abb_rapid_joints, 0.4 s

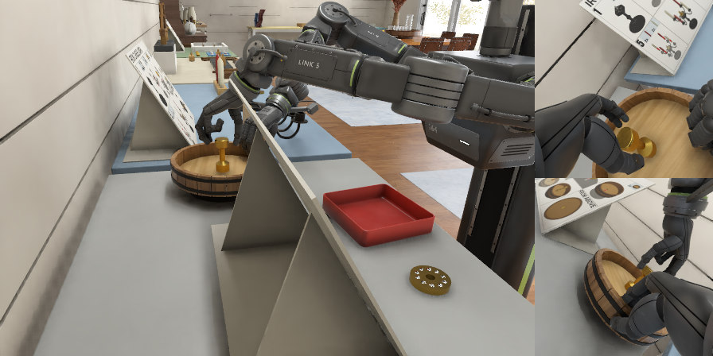R joints -56 145 43 108 42 -15 78, 579 -73 52, 25 20 -95, 74 59 32, 6, tips 14 29 104, 19 47 106, 4 47 105, -10 48 101, -23 54 92. L joints 101 9 -92 58 83 -61 27, 669 -24 109, 0 0 -100, -90 43 0, 48, tips 13 -9 104, 20 -70 106, 5 -70 105, -8 -34 55, -18 -33 50. Torso joints 539. Base. Camera 758 753 366, -22 -89 -41, -97 23 1
T_ROB_R: MoveAbsJ [-55.9,145.0,43.3,107.9,42.4,-15.0,78.4], vmax, fine, tool0;
T_ROB_R: g_MoveTo 5.9;
T_ROB_R: Set_thumb [13.8,28.6,104.5];
T_ROB_R: Set_index [19.4,47.0,106.2];
T_ROB_R: Set_middle [4.0,47.2,104.6];
T_ROB_R: Set_ring [-9.9,47.8,101.5];
T_ROB_R: Set_little [-22.7,54.5,91.6];
T_ROB_L: MoveAbsJ [100.8,9.2,-92.1,58.3,83.0,-61.4,27.2], vmax, fine, tool0;
T_ROB_L: g_MoveTo 48.2;
T_ROB_L: Set_thumb [12.8,-9.0,104.4];
T_ROB_L: Set_index [19.7,-69.8,105.6];
T_ROB_L: Set_middle [4.9,-69.9,105.0];
T_ROB_L: Set_ring [-8.4,-33.9,55.3];
T_ROB_L: Set_little [-17.8,-32.9,50.0];
Set_torso [539.1];
Set_base [0.0,0.0,0.0];

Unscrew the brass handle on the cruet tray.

T_ROB_R: MoveAbsJ [-55.3,145.1,43.0,108.0,42.7,-14.6,78.3], vmax, fine, tool0;
T_ROB_R: g_MoveTo 0.0;
T_ROB_R: Set_thumb [11.1,45.7,98.4];
T_ROB_R: Set_index [16.4,32.0,100.2];
T_ROB_R: Set_middle [4.0,46.2,104.6];
T_ROB_R: Set_ring [-9.9,47.0,101.2];
T_ROB_R: Set_little [-22.6,54.3,91.6];
T_ROB_L: MoveAbsJ [98.7,9.0,-87.5,52.4,93.1,-61.0,2.5], vmax, fine, tool0;
T_ROB_L: g_MoveTo 48.8;
T_ROB_L: Set_thumb [13.0,-8.6,104.4];
T_ROB_L: Set_index [19.7,-70.0,105.6];
T_ROB_L: Set_middle [4.9,-70.2,105.0];
T_ROB_L: Set_ring [-8.4,-33.9,55.8];
T_ROB_L: Set_little [-17.7,-32.9,50.5];
Set_torso [536.1];
Set_base [0.0,-0.1,0.0];
